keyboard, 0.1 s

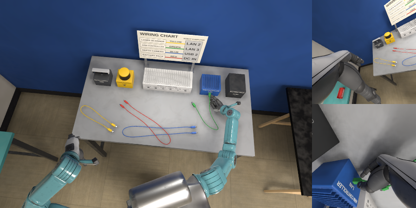R 392 1390 654, -45 5 89, -12 99 -12, 6, tips 12 33 124, 16 63 126, 7 45 63. L -313 946 195, 0 100 0, 41 0 -91, 96, tips 15 12 123, 21 -106 124, 4 -106 125. Base. Camera 1434, 1 92 40, 100 -1 0

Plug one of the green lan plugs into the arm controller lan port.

R> d3 r4 s5 q3 l6 z10 middle 0 1 3
